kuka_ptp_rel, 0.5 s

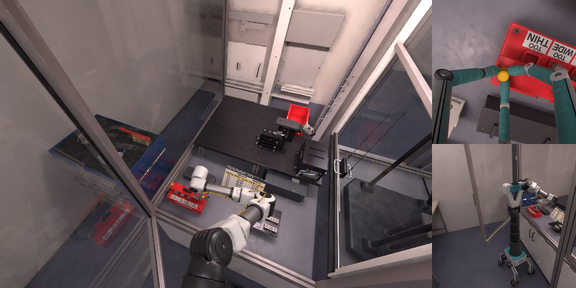R joints -49 40 39 119 53 -88 17, 165 -598 129, 0 0 -100, 92 -39 0, 12, tips 0 -13 199, 10 6 198, -9 7 199. Torso joints 490. Base. Head -80 49. Camera -15 -88 1292, 11 -64 -76, -99 -17 0

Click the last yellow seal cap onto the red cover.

PTP_REL {A1 -0.05, A2 -0.04, A3 0.10, A4 0.24, A5 -0.02, A6 -0.16, A7 0.12}
GRIP(15.1)
SET_thumb({thumb_x -0.5, thumb_y -11.9, thumb_z 3.1})
SET_index({index_x 11.9, index_y 7.7, index_z 4.7})
SET_middle({middle_x -13.6, middle_y 10.0, middle_z 5.0})
